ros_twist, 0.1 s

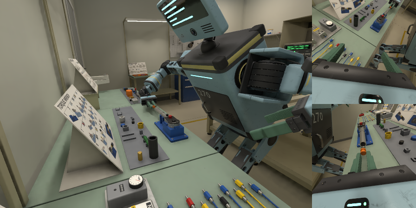R 329 -304 53, 0 97 -23, 100 0 0, 16. L 274 405 195, 34 -75 -58, -91 -41 0, 110. Base. Camera 631 651 368, -31 -91 -28, -94 34 -6

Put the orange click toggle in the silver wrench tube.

right_twist: {linear: {x: -0.005, y: 0.004, z: -0.006}, angular: {x: 0.00, y: 0.00, z: 0.00}}
right_gripper: {position: 0.013}
left_twist: {linear: {x: 0.000, y: 0.000, z: 0.000}, angular: {x: 0.00, y: 0.00, z: 0.00}}
left_gripper: {position: 0.110}
cmd_vel: {linear: {x: 0.000, y: 0.000}, angular: {z: 0.00}}
